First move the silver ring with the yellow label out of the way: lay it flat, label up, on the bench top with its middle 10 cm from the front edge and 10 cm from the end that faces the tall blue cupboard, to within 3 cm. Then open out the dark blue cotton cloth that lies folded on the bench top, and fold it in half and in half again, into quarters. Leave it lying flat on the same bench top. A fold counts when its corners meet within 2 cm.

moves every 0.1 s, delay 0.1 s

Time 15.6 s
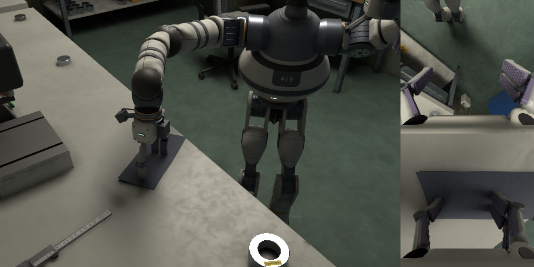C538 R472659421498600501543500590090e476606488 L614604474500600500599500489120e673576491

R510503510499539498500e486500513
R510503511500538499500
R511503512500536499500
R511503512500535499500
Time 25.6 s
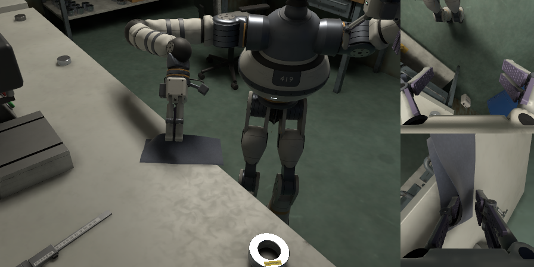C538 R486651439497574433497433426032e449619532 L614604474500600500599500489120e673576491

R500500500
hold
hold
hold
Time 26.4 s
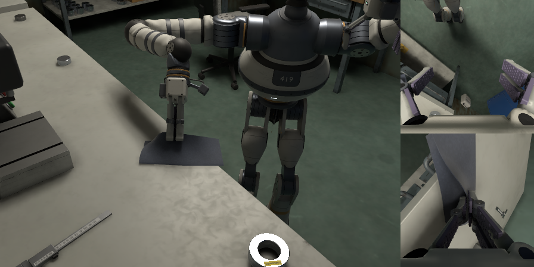C538 R486651439497574433497433426002e449619532 L614604474500600500599500489120e673576491

hold
hold
hold
hold
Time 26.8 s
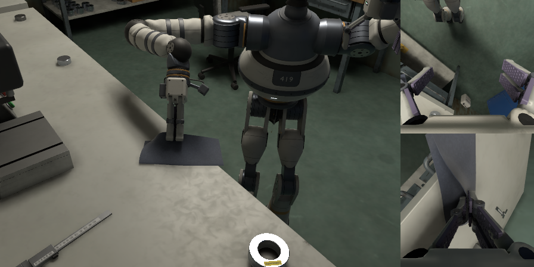C538 R486651439497574433497433426002e449619532 L614604474500600500599500489120e673576491

hold
hold
R499498498519500499500e507497467
R499493496538499498500
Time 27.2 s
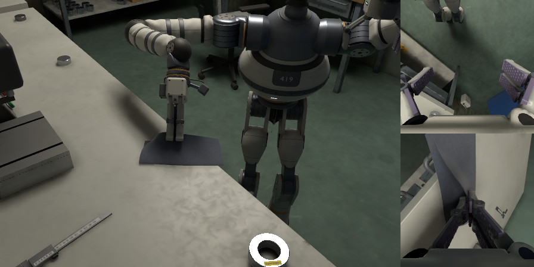C538 R485651439497575434497434425002e450618529 L614604474500600500599500489120e673576491

R501485489546498498500
R502479483541499499500
R502476477532500500500
R502475470522500501500e554466443
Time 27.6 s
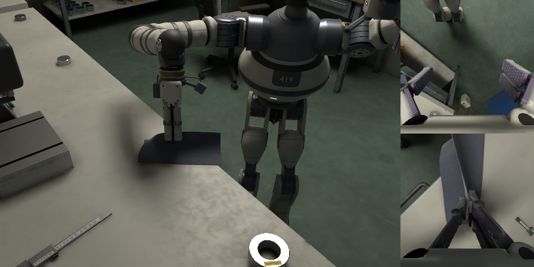C538 R485645434501599485497485401002e465609499 L614604474500600500599500489120e673576491

R501481465e550468457
R499489462500500502500e542477471
R498502464495500502500
R498513467494500501500
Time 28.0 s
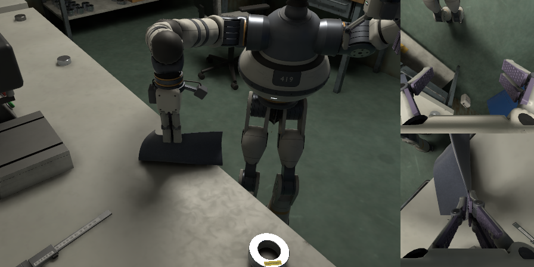C538 R485639420501600499498499400002e483600485 L614604474500600500599500489120e673575491

R499521474494500501500
R499523482495500501500
R499518490
hold
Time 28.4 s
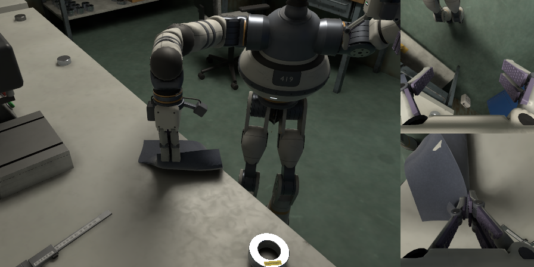C538 R485647411500600492498492400002e486604482 L614604474500600500599500489120e673576491

R500503498499500500500
R500500500
hold
hold
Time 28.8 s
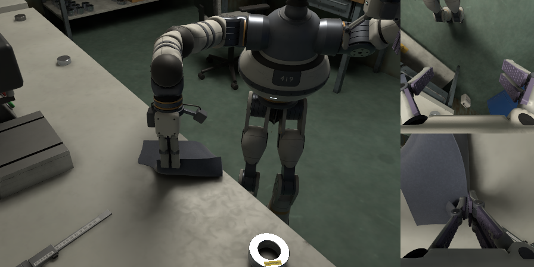C538 R485648411500600491498491400002e486604482 L614604474500600500599500489120e673576491

hold
hold
hold
R500500500500500500540
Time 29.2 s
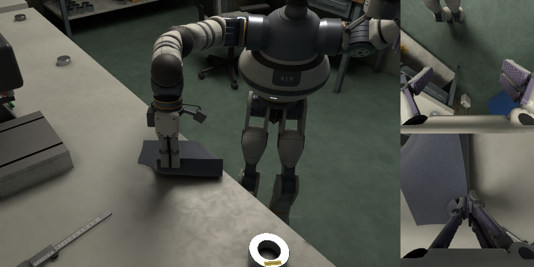C538 R485648411500600491498491400002e486604482 L614604474500600500599500489120e673576491

R500500500500500500540
R500500500500500500540
R500500500500500500540
R500500500500500500540
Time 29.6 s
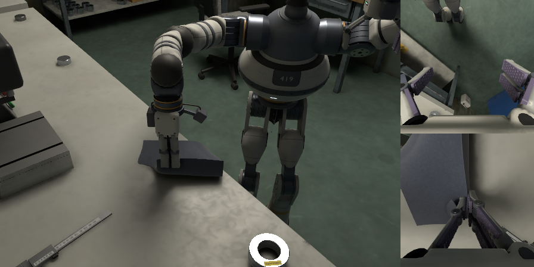C538 R485648411500600491498491400010e486604482 L614604474500600500599500489120e673576491

R500500500500500500540
hold
hold
hold
